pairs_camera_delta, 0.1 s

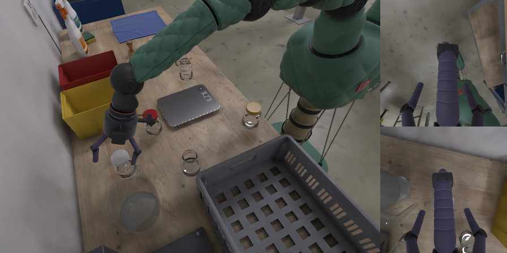R -218 85 614, -30 79 53, -91 -41 10, 102. L 765 -16 409, 6 62 78, -91 36 -22, 102. Camera 1520, -6 -63 -78

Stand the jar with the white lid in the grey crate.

R: position x=+2 y=+21 z=+27 rotation rx=+0.1 ry=+0.0 rz=+0.0 grip=-40 | L: position x=+0 y=+0 z=+0 rotation rx=-0.1 ry=+0.0 rz=+0.0
